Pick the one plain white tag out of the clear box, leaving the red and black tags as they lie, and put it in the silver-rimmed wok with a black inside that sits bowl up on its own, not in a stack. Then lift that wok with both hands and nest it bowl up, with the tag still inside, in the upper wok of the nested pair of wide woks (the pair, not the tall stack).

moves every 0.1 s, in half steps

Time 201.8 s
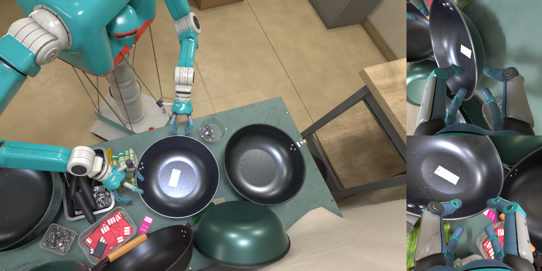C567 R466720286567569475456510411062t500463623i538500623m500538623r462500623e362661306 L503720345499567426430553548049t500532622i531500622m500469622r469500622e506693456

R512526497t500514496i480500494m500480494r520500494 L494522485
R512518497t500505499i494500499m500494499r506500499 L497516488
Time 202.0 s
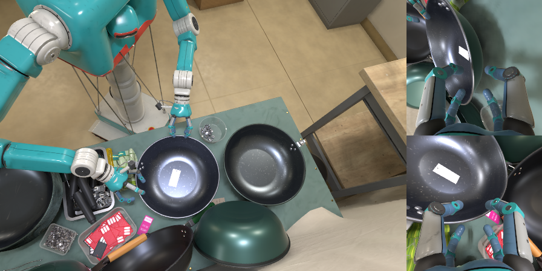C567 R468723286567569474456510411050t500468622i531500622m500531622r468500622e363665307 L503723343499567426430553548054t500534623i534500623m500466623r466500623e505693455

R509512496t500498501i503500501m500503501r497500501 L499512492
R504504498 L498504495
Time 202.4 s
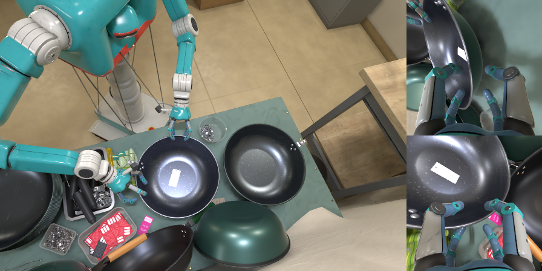C567 R469725286567569474456510411054t500466623i533500623m500533623r467500623e365667307 L502725341499567426430553548055t500534623i534500623m500466623r466500623e504692453

hold
L501498502
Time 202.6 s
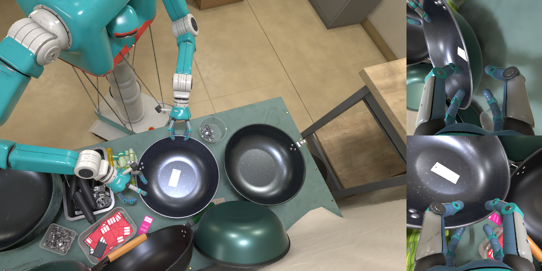C567 R469725286567569474456510411055t500466623i534500623m500534623r466500623e365667307 L502725342499567426430553548055t500534623i534500623m500466623r466500623e504692453

hold
L501496502
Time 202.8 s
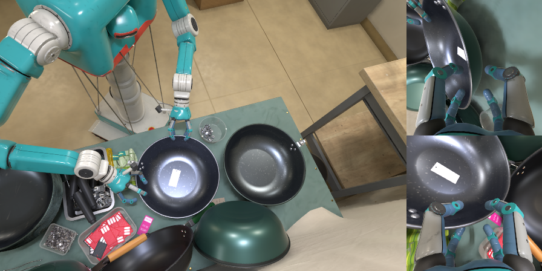C567 R469725286567569474456510411055t500466623i534500623m500534623r466500623e365667307 L502725342499567426430553548055t500534623i534500623m500466623r466500623e504692454

hold
R500498500 L500494500
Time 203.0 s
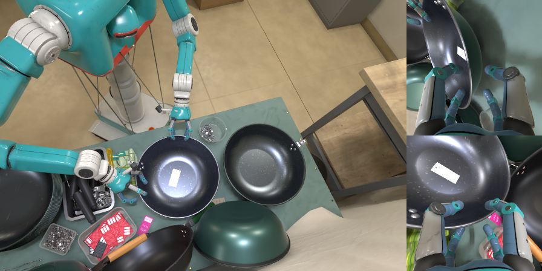C567 R469725286567569474456510411055t500466623i534500623m500534623r466500623e365667307 L503725342499567426430553548055t500534623i534500623m500466623r466500623e504692454

hold
L498496501
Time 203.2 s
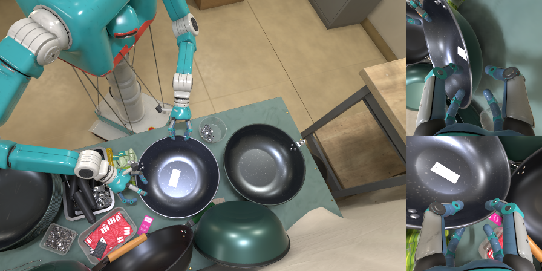C567 R469726286567569474456510411055t500466623i534500623m500534623r466500623e365667307 L503725342499567426430553548055t500534623i534500623m500466623r466500623e505692454

hold
Rt500505500i496500500m500496500r504500500 Lt500495500i496500500m500504500r504500500
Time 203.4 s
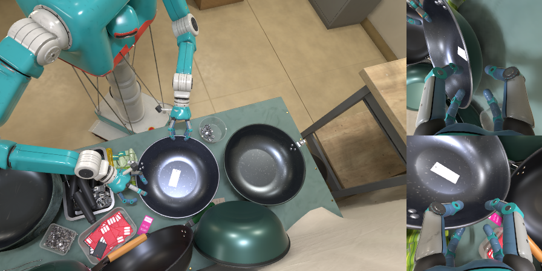C567 R469726286567569474456510411055t500466623i534500623m500534623r466500623e365667307 L502725342499567426430553548055t500534623i534500623m500466623r466500623e504692454

hold
Rt500505500i496500500m500495500r504500500 Lt500495500i496500500m500504500r504500500
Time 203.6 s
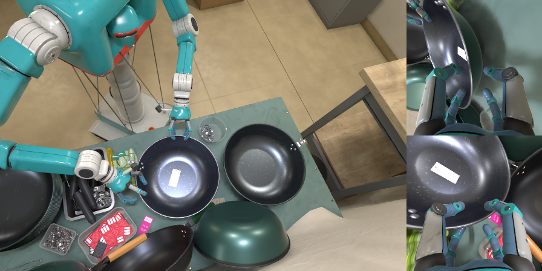C567 R469726286567569474456510411049t500470623i531500623m500531623r468500623e365667307 L502725342499567426430553548049t500531623i532500623m500468623r468500623e504692454

Rt500505500i496500500m500496500r504500500 Lt500495500i496500500m500504500r504500500
Rt500505500i496500500m500496500r504500500 Lt500495500i496500500m500504500r504500500
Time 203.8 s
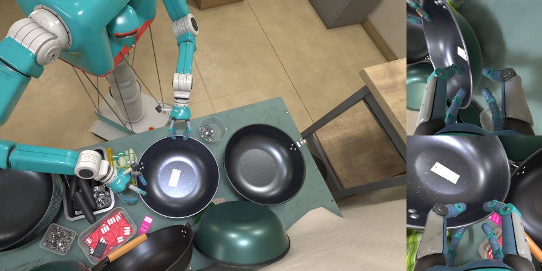C567 R469726286567569474456510411044t500472623i529500623m500529623r470500623e365667307 L502725342499567426430553548044t500528623i530500623m500470623r470500623e504692454

Rt500505500i496500500m500496500r504500500 Lt500495500i496500500m500504500r504500500
Rt500505500i496500500m500496500r504500500 Lt500495500i496500500m500504500r504500500
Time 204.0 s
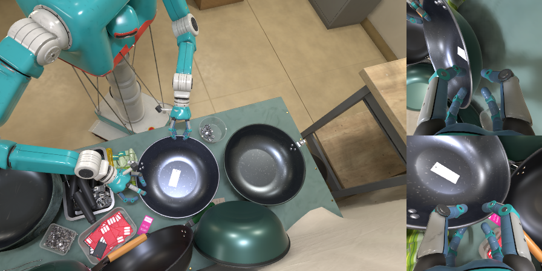C567 R469726286567569474456510411038t500475623i527500623m500527623r473500623e365667307 L502725342499567426430553548039t500525623i527500623m500473623r473500623e504692454

Rt500505500i496500500m500496500r504500500 Lt500495500i496500500m500504500r504500500
Rt500505500i496500500m500496500r504500500 Lt500495500i496500500m500504500r504500500
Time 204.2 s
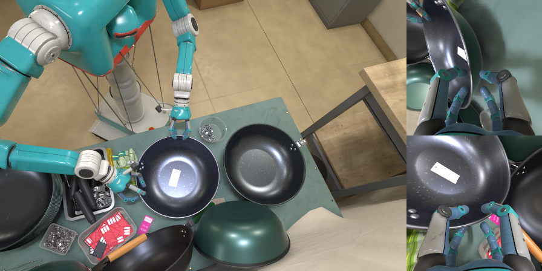C567 R469726286567569474456510411033t500479623i525500623m500525623r475500623e365667307 L502725342499567426430553548033t500521623i525500623m500475623r475500623e504692454

Rt500505500i496500500m500496500r504500500 Lt500495500i496500500m500504500r504500500
Rt500505500i496500500m500496500r504500500 Lt500495500i496500500m500504500r504500500
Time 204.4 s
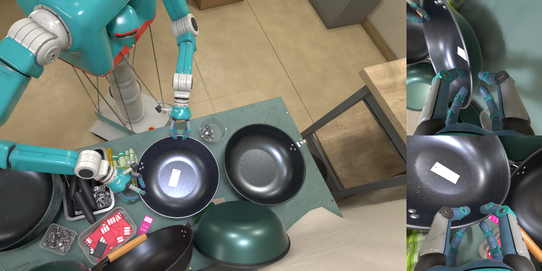C567 R469726286567569474456510411027t500482623i523500623m500522623r477500623e365667307 L502725342499567426430553548028t500518623i523500623m500477623r477500623e504692454

Rt500505500i496500500m500495500r504500500 Lt500495500i496500500m500504500r504500500
Rt500505500i496500500m500495500r504500500 Lt500495500i496500500m500504500r504500500
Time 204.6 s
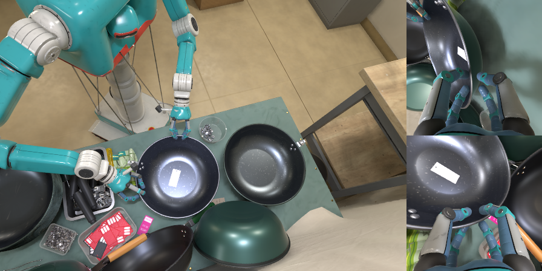C567 R469726286567569474456510411022t500485623i520500623m500520623r479500623e365667307 L502725342499567426430553548023t500515623i521500623m500479623r479500623e504692454

Rt500505500i496500500m500495500r504500500 Lt500495500i496500500m500504500r504500500
Rt500505500i496500500m500495500r504500500 Lt500495500i498500500m500504500r504500500
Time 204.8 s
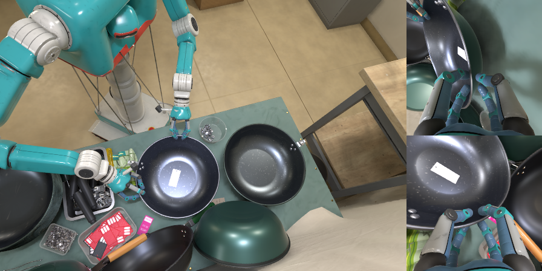C567 R469726286567569474456510411016t500488623i518500623m500517623r482500623e365667307 L502725342499567426430553548017t500512623i519500623m500482623r482500623e504692454

Rt500505500i496500500m500495500r504500500 Lt500495500i501500500m500505500r504500500
Rt500505500i496500500m500495500r504500500 Lt500495500i501500500m500505500r505500500
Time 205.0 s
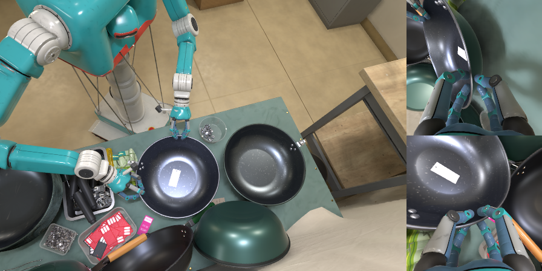C567 R469726286567569474456510411010t500491623i516500623m500514623r484500623e365667307 L502725342499567426430553548012t500509623i519500623m500483623r484500623e504692454

Rt500505500i496500500m500495500r505500500 Lt500495500m500503500r505500500
Rt500502500i495500500m500495500r505500500 Lt500495500m500500499r505500500
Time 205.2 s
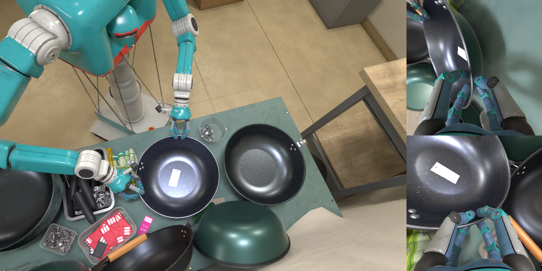C567 R469726286567569474456510411006t500493624i514500623m500512623r486500623e365667307 L502725342499567426430553548008t500506624i520500623m500484624r487500623e504692454

Rt500500499i495500500m500499500r499500500 Lt500498500r505500500
Ri495500500r499500499 Lt500500499r505500500
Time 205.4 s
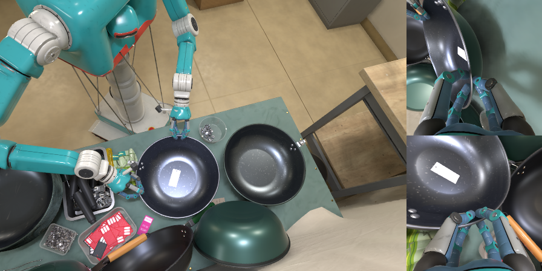C567 R469726286567569474456510411005t500493624i511500623m500511624r486500624e365667307 L502725342499567426430553548008t500505624i520500623m500483623r489500623e504692454

Ri495500500 Lr506500500
Rt500507497i492500496m500490495r510500496 Lr506500500
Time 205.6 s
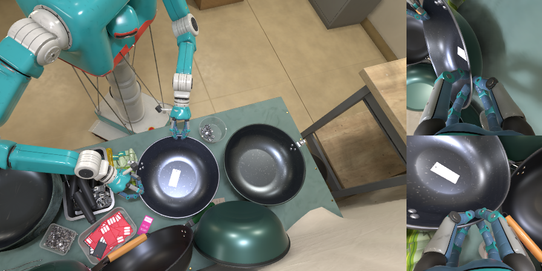C567 R469726286567569474456510411006t500492623i510500624m500512624r485500623e365667307 L502725342499567426430553548009t500506623i520500623m500483623r490500624e504692454

Rt500518488i477500483m500473482r526500484 Li499500500r506500499
Rt500527478i466500467m500463466r536500470 Lt500490494i486500493m500514493r515500490
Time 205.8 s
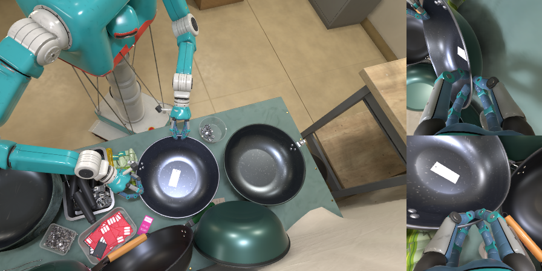C567 R469726286567569474456510411002t500494623i508500623m500509623r488500622e365667307 L502725342499567426430553548009t500506623i520500623m500483623r492500625e504692454

Rt500529475i465500463m500463463r538500465 Lt500484490i477500488m500522488r523500483
Rt500528476i466500465m500463463 Lt500484489i478500487m500522486r524500481
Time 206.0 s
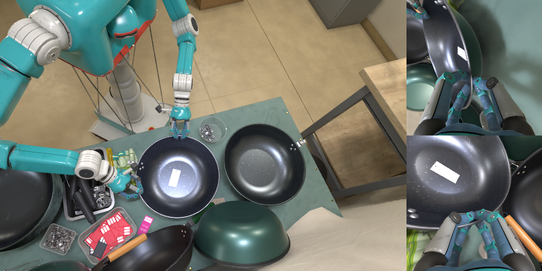C567 R469726285567570474456509411000t500495622i507500622m500509623r488500622e365667307 L503725342499567426430552548005t500504622i516500622m500486622r492500624e504692453

R499492503i466500466 L498494501t500482487i476500485m500525483r527500478
R499492503501500497500 Lt500480485i473500482m500528480r531500474
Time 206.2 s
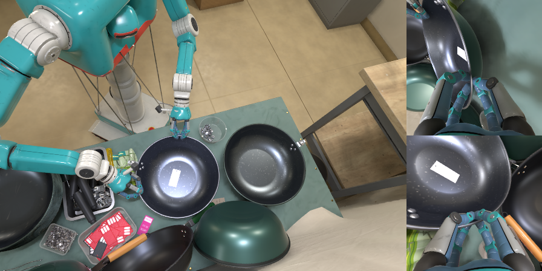C567 R469726285567570474456509411000t500495622i507500622m500509623r488500622e365667307 L502725342499567426430552548004t500504622i516500622m500486622r493500623e504692453

Lt500477482i470500478m500531476r533500470
Lt500479483i472500480m500529478r532500472
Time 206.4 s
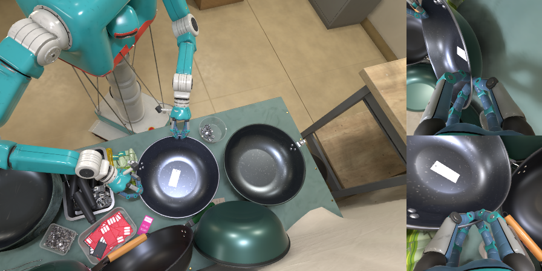C567 R469726286566570474456509411000t500495622i506500622m500509623r488500622e365667307 L503725342499568427430552549004t500503622i515500622m500486622r493500623e504692453

Lt500476480i469500476m500532474r534500467
L498492501t500473476i465500470m500536468r538500460
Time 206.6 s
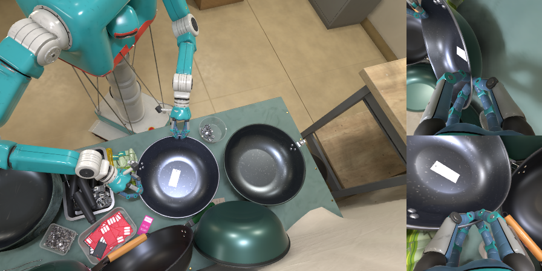C567 R469726286566570474456509411000t500495622i506500622m500509623r488500622e365667306 L503725342499568427430552549004t500503622i515500622m500486622r493500623e504692453

R500488500 L498488501
R498480501 L498480501
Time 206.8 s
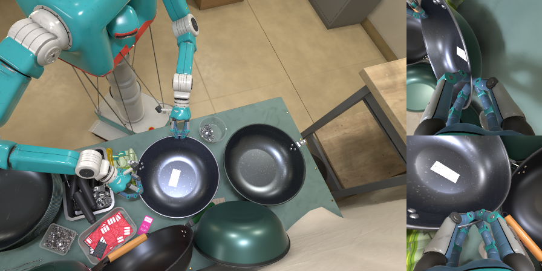C567 R469725286566570474456509411000t500495622i506500622m500509623r488500622e365666306 L502725342499568427430552549003t500503622i515500622m500487622r493500623e505692453

R498470501 L498470501e499502503
R499464503 L499462503
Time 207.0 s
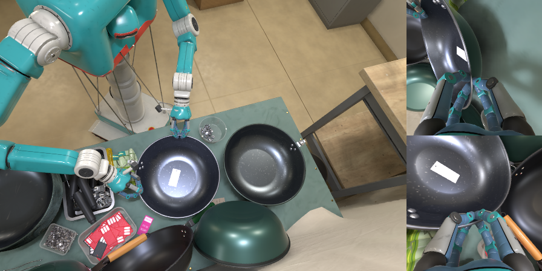C567 R469723285566570474456509411000t500495622i506500622m500509623r488500622e365664306 L503722341499568427430551549003t500503622i515500622m500487622r493500623e505691453

R499458503 L497456503
R499456503 L499456503493502499500
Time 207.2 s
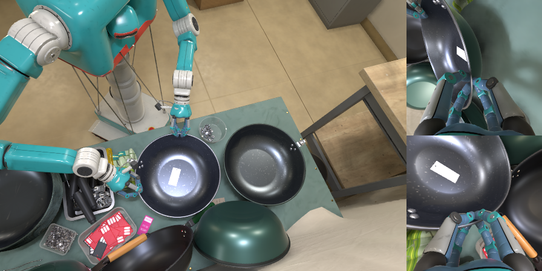C567 R469719286566570474456509411000t500495622i506500622m500509623r488500622e364662305 L502719342499568427430551549003t500503622i515500622m500487622r493500623e505691453

R498462501 L498462501
R498472501t499527476m499463463e498476495 L496470502
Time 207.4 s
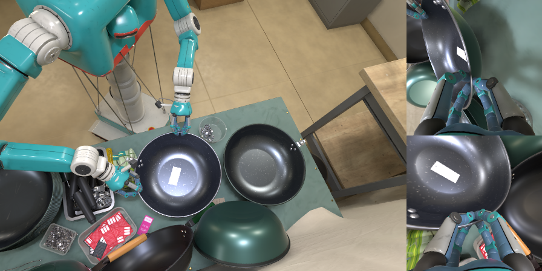C567 R469716286566570474456509411000t500495622i506500622m500509623r488500622e364659304 L503715342499568426430552549003t500503622i515500622m500487622r493500623e507690453

R498482501t499527476m499463463 L498480501
Rt499527476m499463463
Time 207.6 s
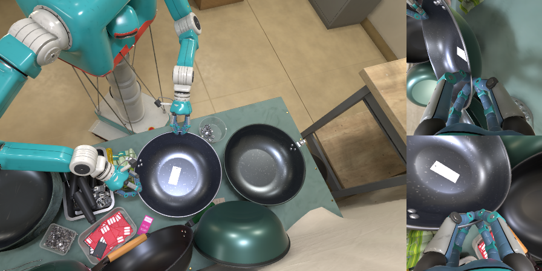C567 R469714285566570474456509411000t500495622i506500622m500509622r488500622e364657303 L502714342499568426430552549003t500503622i515500622m500487622r493500623e507689452

Rt499527476m498463463
Rt499527476m498463463 L496492502493500499500
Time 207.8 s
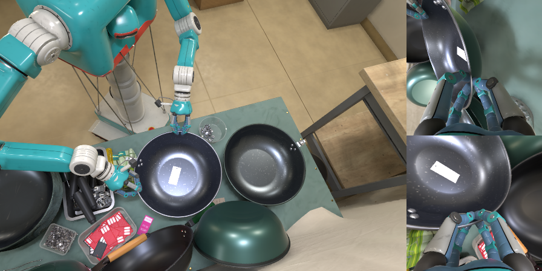C567 R469714285566570474456509411000t500495622i506500622m500509623r488500622e364657303 L503714342499568426430552549003t500503622i515500622m500487622r493500623e507689452

R499494503502500495500t499527476m498463463
Rt499527476m498463463
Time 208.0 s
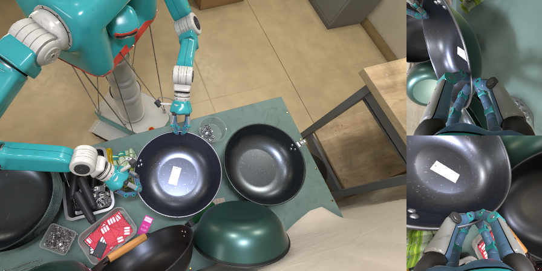C567 R469714285567570474456509411000t500495622i506500622m500509622r488500622e364657303 L502713342500567426430553548003t500503622i515500622m500487622r493500623e507690452

Rt499527476m498463463
R499492503t499527476m498463463
Rt499527476m498463463
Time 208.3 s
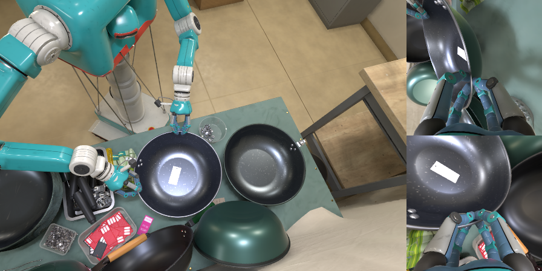C567 R469714285567570474456510411000t500495622i506500622m500509622r488500622e364657304 L502713342500567426430553548003t500503622i515500622m500487622r493500623e507690452

Rt499527476m498463463
Rt499527476m498463463
Rt499527476m498463463 Li465500471
Rt499527476m498463463
Rt499527476m498463463
